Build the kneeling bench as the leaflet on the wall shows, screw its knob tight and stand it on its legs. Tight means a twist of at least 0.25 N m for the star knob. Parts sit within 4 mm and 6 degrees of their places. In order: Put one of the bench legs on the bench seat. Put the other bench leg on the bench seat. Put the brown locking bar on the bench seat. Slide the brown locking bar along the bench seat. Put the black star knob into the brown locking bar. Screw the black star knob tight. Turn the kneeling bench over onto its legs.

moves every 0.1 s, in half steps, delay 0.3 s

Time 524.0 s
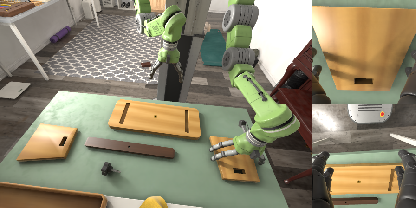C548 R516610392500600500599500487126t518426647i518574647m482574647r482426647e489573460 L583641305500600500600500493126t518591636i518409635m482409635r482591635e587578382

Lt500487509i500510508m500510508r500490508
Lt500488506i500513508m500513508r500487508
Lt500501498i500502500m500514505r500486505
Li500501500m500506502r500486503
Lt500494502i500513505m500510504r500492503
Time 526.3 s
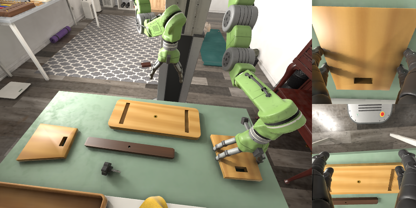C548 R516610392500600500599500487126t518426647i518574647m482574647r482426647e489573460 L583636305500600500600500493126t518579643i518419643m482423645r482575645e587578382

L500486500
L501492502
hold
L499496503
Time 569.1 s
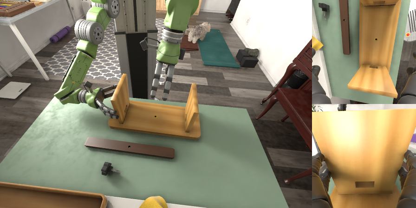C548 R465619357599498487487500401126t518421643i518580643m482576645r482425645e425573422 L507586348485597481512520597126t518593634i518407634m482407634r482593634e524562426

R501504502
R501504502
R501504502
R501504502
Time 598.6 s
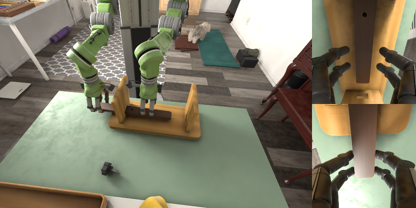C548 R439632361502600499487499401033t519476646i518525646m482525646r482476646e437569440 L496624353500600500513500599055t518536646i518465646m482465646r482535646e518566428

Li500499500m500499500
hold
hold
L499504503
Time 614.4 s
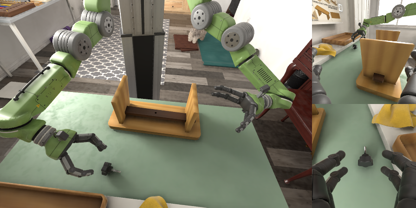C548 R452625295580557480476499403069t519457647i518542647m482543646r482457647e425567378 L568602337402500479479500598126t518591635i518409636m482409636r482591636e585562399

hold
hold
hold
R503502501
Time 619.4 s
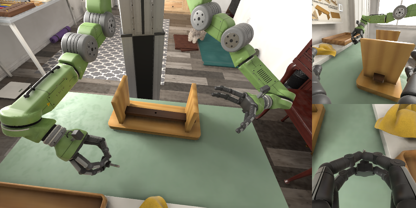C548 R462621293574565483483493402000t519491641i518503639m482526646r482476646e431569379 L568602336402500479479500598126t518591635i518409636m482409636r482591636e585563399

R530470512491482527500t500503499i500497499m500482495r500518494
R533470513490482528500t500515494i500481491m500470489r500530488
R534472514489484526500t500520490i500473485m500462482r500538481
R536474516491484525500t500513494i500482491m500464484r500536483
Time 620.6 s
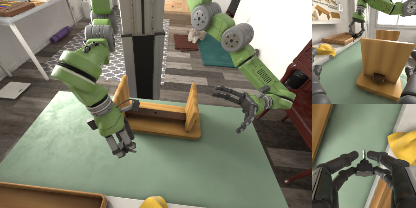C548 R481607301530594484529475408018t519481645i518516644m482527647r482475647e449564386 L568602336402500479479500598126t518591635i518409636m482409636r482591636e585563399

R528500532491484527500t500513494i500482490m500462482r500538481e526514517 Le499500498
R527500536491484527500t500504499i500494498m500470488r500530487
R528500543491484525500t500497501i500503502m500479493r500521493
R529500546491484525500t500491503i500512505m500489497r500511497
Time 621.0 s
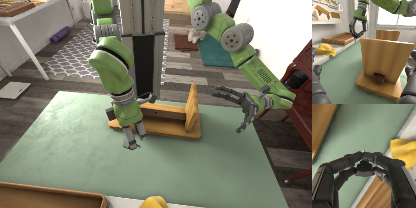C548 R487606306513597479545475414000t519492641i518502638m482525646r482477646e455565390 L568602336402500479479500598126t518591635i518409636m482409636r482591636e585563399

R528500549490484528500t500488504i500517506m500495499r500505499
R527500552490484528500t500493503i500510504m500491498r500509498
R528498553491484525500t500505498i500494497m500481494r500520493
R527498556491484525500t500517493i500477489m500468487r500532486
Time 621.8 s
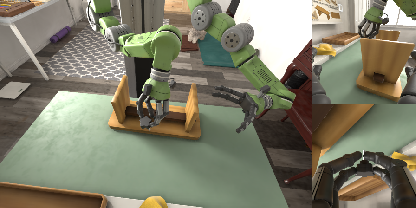C548 R499606326482592464571487431000t519492641i518503639m482525646r482477646e463570405 L568602336402500479479500598126t518591635i518409636m482409636r482591636e585563399

R513508570496492512500t500490504i500514506m500492498r500508498
R513514577497494510500t500488504i500516506m500495499r500505499
R515518576497496508500t500497501i500505502m500487497r500513496
R514522568497496508500t500508497i500489495m500477493r500523492
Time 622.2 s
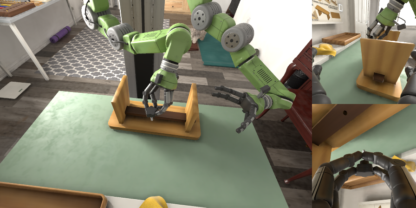C548 R502606337473587458578494437000t519490642i518504640m482525646r482476646e463572413 L568602336402500479479500598126t518591635i518409636m482409636r482591636e585563399

R510522552499494509500t500518492i500476488m500467486r500533485
R507522534499496509500t500516492i500478488m500465484r500536483
R502520516500498504500t500507497i500490495m500468487r500532486
R498520505t499500500i500500501m500477491r500524491
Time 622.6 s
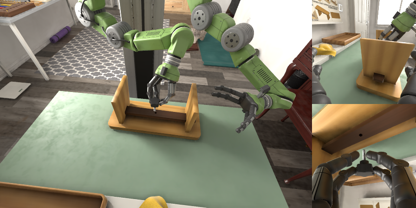C548 R506611354469583454581498442004t519488643i518508642m482525646r482476647e460573420 L568602336402500479479500598126t518591635i518409636m482409636r482591636e585563399

R496518501t500493503i500509504m500487496r500514496
R496518501t500488504i500517506m500496499r500505499
R499514503t500492503i500512504m500492498r500508498
R499510503t500502499i500498499m500483495r500517494
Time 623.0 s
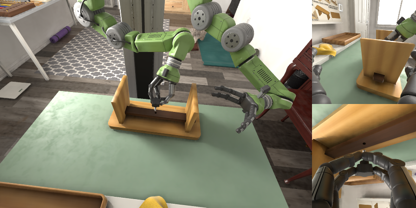C548 R506615356467582453582500443000t518490642i518504640m482525646r482477646e459575421 L568602336402500479479500598126t518591635i518409636m482409636r482591636e585563399

R498504501t500513495i500482492m500472490r500527489
R498502501t500519491i500474486m500463483r500536482
Rt500513494i500482490m500465484r500535483
Rt500504498i500494497m500471488r500529487
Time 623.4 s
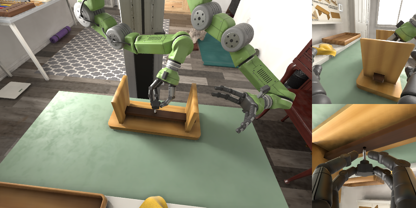C548 R507618357467582453582500443016t518482645i518515644m482526646r482476647e459576422 L568602336402500479479500598126t518591635i518409636m482409636r482591636e585563399

Rt500497501i500504502m500480493r500520493
Rt500491504i500513506m500491498r500510498
Rt500488504i500517506m500496499r500505499
Rt500494502i500510504m500492498r500508498
R496500501t500505498i500494497m500482494r500518494
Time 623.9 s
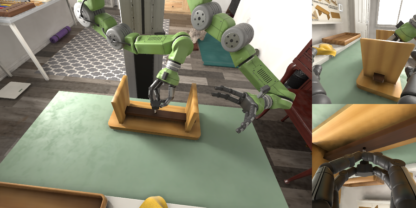C548 R507618356467582453582500443000t518491641i518503639m482525646r482477646e459576422 L568602336402500479479500598126t518591635i518409636m482409636r482591636e585563399

Rt500515494i500479491m500471489r500528488
Rt500520491i500472485m500462482r500537481
Rt500512494i500483491m500465484r500535483
R498498501t500504498i500494497m500471488r500529487
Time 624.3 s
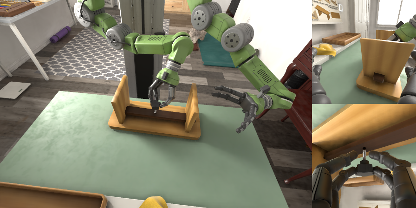C548 R507619356467582453582500443016t518483644i518515644m482526646r482476647e459576422 L568602336402500479479500598126t518591635i518409636m482409636r482591636e585563399

Rt500497501i500503502m500480494r500520493
R499500503498500501500t500491503i500512505m500490497r500510497
R500502504496500501500t500488504i500517506m500496499r500504499
R502502506496500501500t500493503i500511504m500492498r500508498
R502502506496500501500t500504499i500495498m500483495r500517495
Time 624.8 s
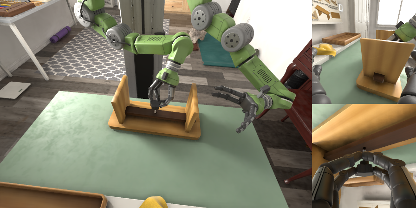C548 R506619356467582453582500443000t518490642i518504640m482525646r482477646e459576422 L568602336402500479479500598126t518591635i518409636m482409636r482591636e585563399

R500502506496500501500t500516493i500479490m500471488r500529488
Rt500521490i500472484m500462482r500538481
R499500503t500512494i500483490m500465484r500535483
Rt500504498i500494497m500471488r500529487
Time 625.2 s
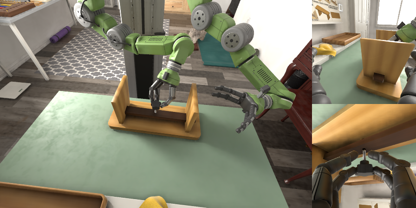C548 R507619357466580451582500443017t518482645i518515644m482526647r482477646e459576422 L568602336402500479479500598126t518591635i518409636m482409636r482591636e585563399

Rt500497501i500503502m500480493r500519493
Rt500490504i500512506m500491498r500509498
Rt500488504i500517506m500496499r500504499
Rt500493503i500510504m500492499r500508498
R497500503t500505499i500494498m500482495r500518494
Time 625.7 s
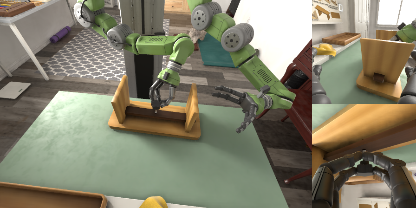C548 R507620357466580450582500443000t518490642i518505640m482525646r482477646e460577422 L568602336402500479479500598126t518591635i518409636m482409636r482591636e585563399

R497502503t500516493i500479490m500470488r500529487
R496502501t500520490i500473485m500463482r500537481
R496504501t500511495i500485492m500467485r500533485
R496506501t500502499i500496498m500474489r500526489
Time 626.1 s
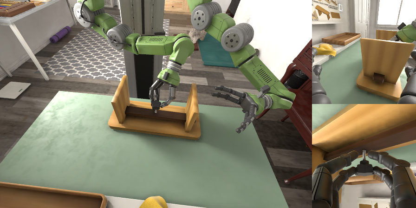C548 R507620358466580450582500443010t518485644i518512643m482525647r482477647e459577422 L568602336402500479479500598126t518591635i518409636m482409636r482591636e585563399

R498506501t500495502i500506503m500483495r500516495
R498508501t500489504i500515506m500494498r500506498
R498508501t500489504i500516506m500496499r500504499
R499510503t500497501i500504502m500488497r500512497
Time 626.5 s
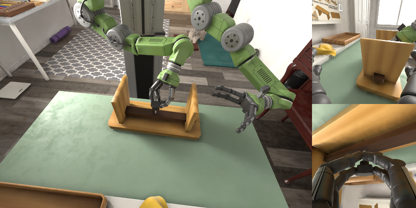C548 R507621357466580451582500443000t518491641i518503639m482524646r482478646e459577422 L568602336402500479479500598126t518591635i518409636m482409636r482591636e585563399

R497510503t500509497i500488495m500478493r500522492
R496510501t500519492i500474487m500466485r500534485
R498512501t500517492i500476487m500464483r500536482
R498514501t500507497i500490495m500468486r500532486
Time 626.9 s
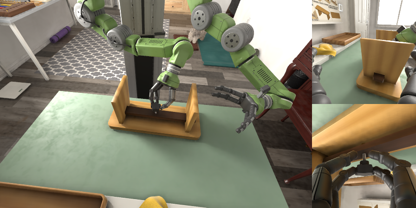C548 R507623357466580451582500443019t518481645i518517645m482525646r482477646e459578422 L568602336402500479479500598126t518591635i518409636m482409636r482591636e585563399

R499512503t500501500i500499500m500476491r500523491
R499508503t500494502i500509504m500486496r500513496
R498504501t500488504i500518507m500494500r500503500
R496504501t500490504m500493500r500504500
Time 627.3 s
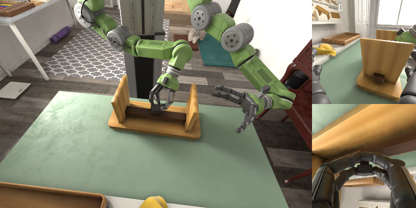C548 R507626357465580451582500443000t518491641i518503639m482524646r482478646e459579422 L568602336402500479479500598126t518591635i518409636m482409636r482591636e585563399

R496502500i500510504m500491500r500505500
Ri500503501m500490499r500507499
Rm500489498r500508499
Rm500488498r500509499
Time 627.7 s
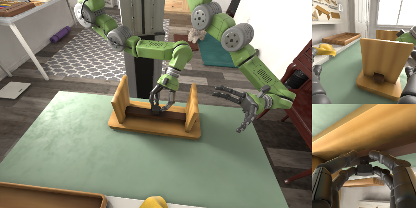C548 R508627358466580450582500443022t518481646i518519646m482525647r482477647e459579422 L568602336402500479479500598126t518591635i518409636m482409636r482591636e585563399

Rt500501500i500499500m500487497r500510498
Rm500487497r500511498
R493504499500500500500t500496500i500504500m500491497r500507498
Rt500490500i500510500m500497497r500500498
Rt500486500i500515500m500504498r500493498
Rt500484500i500522500m500511498r500485498
Ri500523500m500513499r500485499
Ri500524501m500511500r500490500
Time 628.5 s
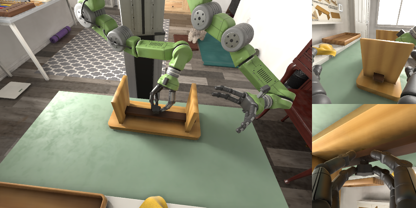C548 R508627358466579450582500443030t518476646i518522646m482525647r482476647e459579422 L568602336402500479479500598126t518591635i518409636m482409636r482591636e585563399

Ri500523501r500496501
Ri500522501m500503501
Ri500522502
Ri500520502
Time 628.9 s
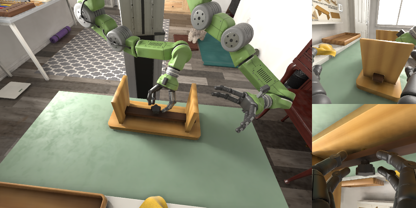C548 R507627358466580450582500443056t518460646i518532644m482537646r482462646e459579422 L568602336402500479479500598126t518591635i518409636m482409636r482591636e585563399

Ri500520502
R497506499
hold
hold
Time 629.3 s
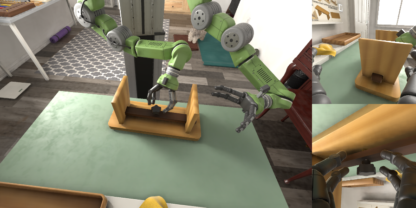C548 R507627358466580450583499444063t518460646i518539645m482540646r482460647e459579422 L568602336402500479479500598126t518591635i518409636m482409636r482591636e585563399

R495506498503496501500i500515501
R492504497506490500500i500514501
R488502496509482496500e477512507 Le500498500
R488500496513476495500i500511500
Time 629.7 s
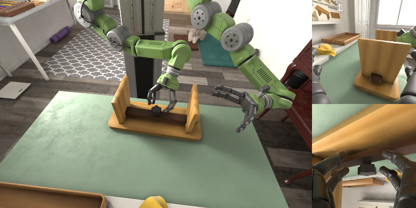C548 R507627358467580450583499444066t518460646i518542646m482540647r482460647e459579423 L568602336402500479479500598126t518591635i518409636m482409636r482591636e585563399

R487498494515472494500i500507500
R488494496517468495500t500501500i500506499m500499500
R486492497517466495500i500492499
R486492497517466495500i500491499
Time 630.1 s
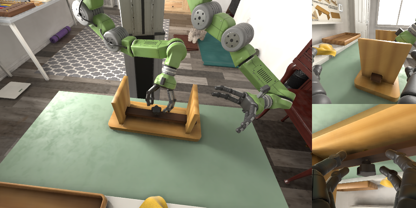C548 R506626357476584451589499455075t518460646i518551648m482540647r482460647e454581424 L568602336402500479479500598126t518591635i518409636m482409636r482591636e585562399

R488494496516466498500i500489500
R491494495516466498500t500501500i500499500m500498500r500503500
R493494492518466497500t500505499i500495500m500492499r500508499
R493496492519466499500t500500501i500495500m500499500r500501500
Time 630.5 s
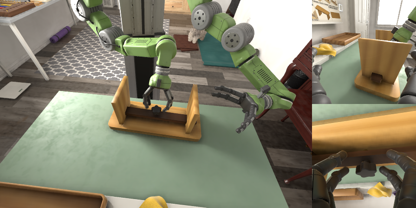C548 R505626357489590457597500475074t518461646i518551647m482540647r482460647e448581426 L568602336402500479479500598126t518591635i518409636m482409636r482591636e585562399

R493498492518466501500t500499500m500502500r500498500
R494498491519466503500i500496500
R496496491519466503500t500499500i500498500
R497496493519466503500
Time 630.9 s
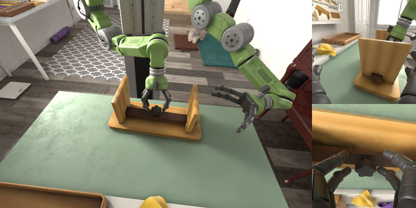C548 R503625355501595470600500503063t518463646i518543647m482535646r482465646e447580426 L568602336402500479479500598126t518591635i518409636m482409636r482591636e585562399

R497498493517466506500
R499500492516466509500t500501500i500499500
R501500493516466509500
R502500495516466507500
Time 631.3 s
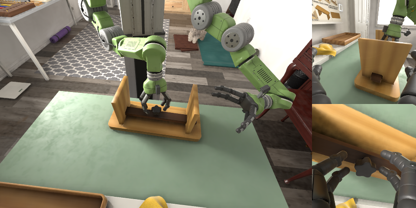C548 R503625354505599484596500529062t518461646i518539647m482539646r482462646e451578421 L568602336402500479479500598126t518591635i518409636m482409636r482591636e585562399

R500498496511464506500
R497498499506462504500
R496500501503462501500
R497500503500462500500t500501500i500499500m500499500r500501500
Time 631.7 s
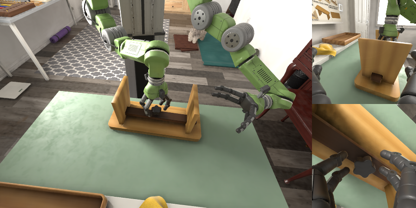C548 R503625352501600497585501552061t518462647i518539647m482539646r482462646e455576414 L568602336402500479479500598126t518591635i518409636m482409636r482591636e585562399

R496498501500462500500
R498498501500462500500
R498498501500462500500
R499500503500460500500
